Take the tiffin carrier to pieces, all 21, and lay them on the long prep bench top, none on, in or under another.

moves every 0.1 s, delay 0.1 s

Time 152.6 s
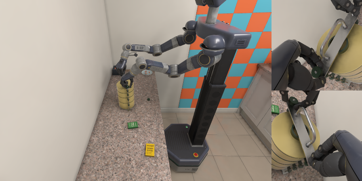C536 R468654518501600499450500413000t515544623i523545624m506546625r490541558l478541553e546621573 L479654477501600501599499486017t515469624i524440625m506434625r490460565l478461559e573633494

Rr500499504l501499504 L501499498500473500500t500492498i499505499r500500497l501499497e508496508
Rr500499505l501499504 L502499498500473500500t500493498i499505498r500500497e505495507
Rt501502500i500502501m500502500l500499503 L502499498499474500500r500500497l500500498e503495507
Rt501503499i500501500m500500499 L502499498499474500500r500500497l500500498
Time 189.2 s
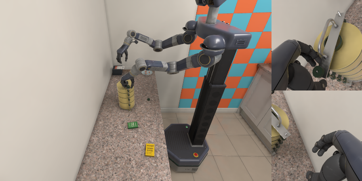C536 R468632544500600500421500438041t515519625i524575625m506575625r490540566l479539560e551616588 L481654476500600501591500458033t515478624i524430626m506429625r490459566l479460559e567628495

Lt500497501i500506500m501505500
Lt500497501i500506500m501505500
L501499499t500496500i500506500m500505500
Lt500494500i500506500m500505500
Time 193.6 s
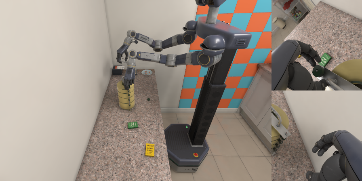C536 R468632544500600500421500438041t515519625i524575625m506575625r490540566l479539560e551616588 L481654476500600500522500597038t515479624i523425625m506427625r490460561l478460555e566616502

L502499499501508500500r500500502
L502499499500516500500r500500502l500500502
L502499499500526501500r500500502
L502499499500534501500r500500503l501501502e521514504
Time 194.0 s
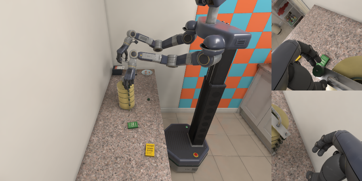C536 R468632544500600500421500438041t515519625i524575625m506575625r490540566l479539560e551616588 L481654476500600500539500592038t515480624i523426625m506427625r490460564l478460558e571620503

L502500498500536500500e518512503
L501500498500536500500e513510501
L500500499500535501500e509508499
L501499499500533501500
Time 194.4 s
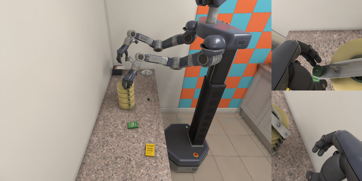C536 R468632544500600500421500438041t515519625i524575625m506575625r490540566l479539560e551616588 L481654476500600501582500558038t515480624i523426625m506427625r490460566l479461559e578624504

L502499499499532500500
L502499498499531500500
L501500498500529500500
L501500499501528500500
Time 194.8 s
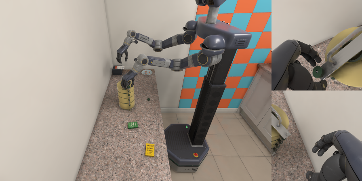C536 R468632544500600500421500438041t515519625i524575625m506575625r490540566l479539560e551616588 L481654476500600500599500513038t515480624i523426625m506427625r490460566l479461559e576627501

L501499499501527500500e486499493
L502499499500525500500e485498493
L502499499500524500500e484499491
L501499499500522501500e484498490
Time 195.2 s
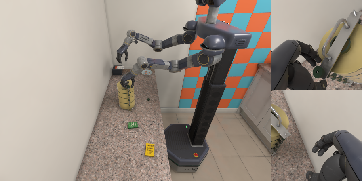C536 R468632544500600500421500438041t515519625i524575625m506575625r490540566l479539560e551616588 L481654476500600500596500473038t515480624i523426625m506427625r490460566l479461559e570627498

L501500499501513501500
L501500499
hold
Lt500497500i500504500m500505500
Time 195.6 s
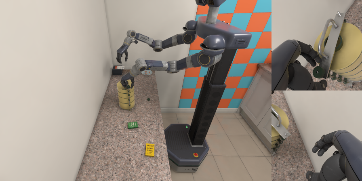C536 R468632544500600500421500438041t515519625i524575625m506575625r490540566l479539560e551616588 L481654476499600501591501458038t515480624i523426625m506427625r490460566l479461559e568626496

Lt500496500
Lt500496500i500504500m500506500
Lt500496500i500504500m500506500
Lt500497500i500504500m500506500
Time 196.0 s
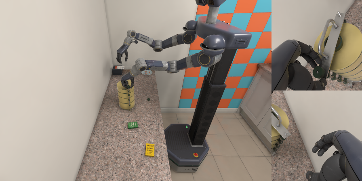C536 R468632544500600500421500438041t515519625i524575625m506575625r490540566l479539560e551616588 L481654476499600501591501458029t515476624i523431625m506432626r490460566l479461559e568626496

Lt500497500i500504500m500506500
Lt500496500i500504500m500506500
Li500504500m500501499
L501499499500499500500t500501500i500504500m500500499
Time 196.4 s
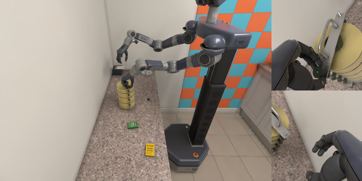C536 R468632544500600500421500438041t515519625i524575625m506575625r490540566l479539560e551616588 L481654476499600501591501458021t515473624i523436625m507438626r490460566l479461559e568626496

L501500499500492500500i500505500
L501500499500484500500i500505500
L502499498500481500500i500505500
L502499498500481500500t500495499i500501499m500502499
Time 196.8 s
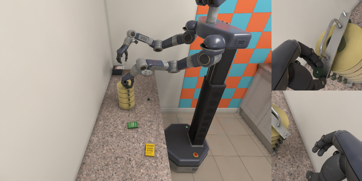C536 R468632544500600500421500438041t515519625i524575625m506575625r490540566l479539560e551616588 L481654476499600501595501470021t515475624i524440626m507437625r490460566l479461559e570627498

L502500498499481500500t500491498i499503498m500504498r500500498l500499498
L502500498499481500500t501487497i499504498m499507498r500500497l500500497
L502500498500481500500t501491498m499506498l501500497e507496508
L501499498500481500500t501491498i499505498m499507497r500500497l501500497
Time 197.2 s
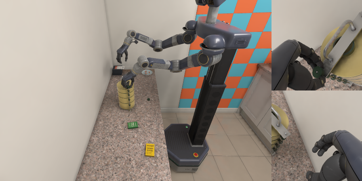C536 R468632544500600500421500438041t515519625i524575625m506575625r490540566l479539560e551616588 L481654476499600500600501502017t516471624i524440625m506437625r490460564l479461557e576626501

L501499498500481500500t500490498i499506498m500508497r500500497
L502499498500481500500t500489497i499507498l500500498
L502499499500481500500t500488497r500500497l500500498
L502500499500481500500l500500498
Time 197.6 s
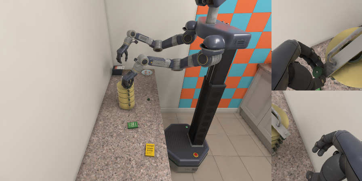C536 R468632544500600500421500438041t515519625i524575625m506575625r490540566l479539560e551616588 L481654476499600500595501532017t516470624i524441625m507437625r491460561l479461554e578625503

L503500499500481499500r500499497l500499498
L503500499500481499500
L503500499500481500500
L503500499500480500500t500489497m499509497r499499499l500499499e493492502
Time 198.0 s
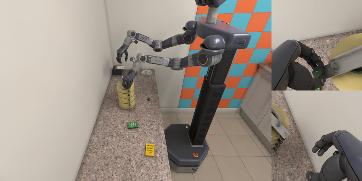C536 R468632544500600500421500438041t515519625i524575625m506575625r490540566l479539560e551616588 L481654476499600500582501558016t516470624i524441625m507437626r491459558l479460552e578624504

L503500499501480499500
L503500499501481499500
L503500499500481499500r500499499l500499499
L502500499500481499500
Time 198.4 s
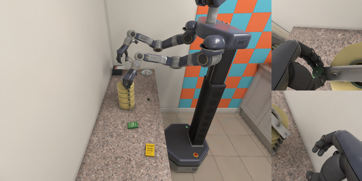C536 R468632544500600500421500438041t515519625i524575625m506575625r490540566l479539560e551616588 L481654476499600500561501579016t516470624i524441625m506437626r490459557l479459551e574621504

L502500500501481500500
L503500500501481500500
L503500500501481499500
L502500500501482499500
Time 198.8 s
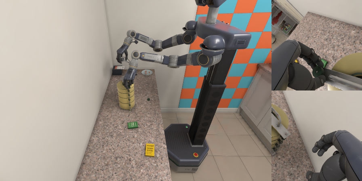C536 R468632544500600500421500438041t515519625i524575625m506575625r490540566l479539560e551616588 L481654476499600500535500594016t516470624i524441625m506437626r490458556l478458551e568617503

L502500500500489499500
hold
L502500501501500500500
hold
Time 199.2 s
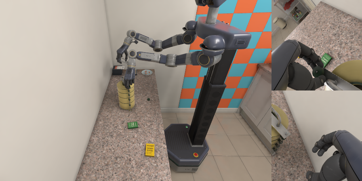C536 R468632544500600500421500438041t515519625i524575625m506575625r490540566l479539560e551616588 L481654476499600499522501598016t515470624i524441625m506437626r490458556l478458551e566616502

Lt500492498i499505498m500507497r500499500
Lt500497499i500502499m500502499
Lt500501500i500499500m500499500r500501500
Lt500502500i500498500m500498500r500501500
Lt500503500i500497500m500497500
Lt500505500i500496500m500496500
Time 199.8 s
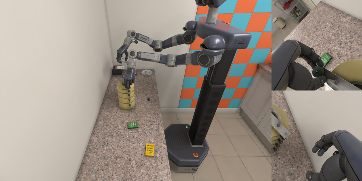C536 R468632544500600500421500438041t515519625i524575625m506575625r490540566l479539560e551616588 L481654476500600500522500598020t515471624i525439625m506434626r490458556l478458550e566616502

Lt500508501i500488500m500492500r500500503l501502502
Lt500506500i499487499m500493499r500501504l501502505
Li499493500m500496499r500501508
Lt500501500l500501503
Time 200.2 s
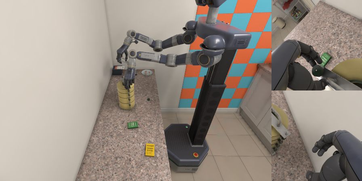C536 R468632544500600500421500438041t515519625i524575625m506575625r490540566l479539560e551616588 L481654476500600500522500597036t515479624i524428625m506427626r490459559l479460553e566616502

L502499498500501500500m500501500l500501504
L503499499500508500500i500501500r500500502e506500503
L503498500500516500500l500500503
L503498499500526500500
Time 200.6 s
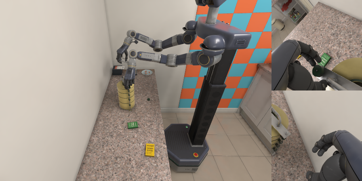C536 R468632544500600500421500438041t515519625i524575625m506575625r490540566l479539560e551616588 L481654476500600500531500595038t515480624i524427625m506427625r490460565l479461558e569617503

L502499499500534500500
L501500499500536501500e519512503
L501500498500536501500e514509502
L501500498500535500500e508507500
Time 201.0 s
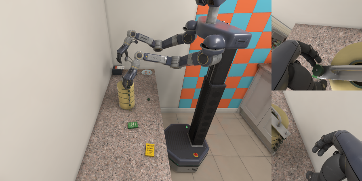C536 R468632544500600500421500438041t515519625i524575625m506575625r490540566l479539560e551616588 L481654477500600500573500568038t515480624i524427625m506427625r490460566l479461559e578622505

L501499498500533500500e502505498
L501499499500532501500e498504497
L502500499500531501500
L502500498500529500500
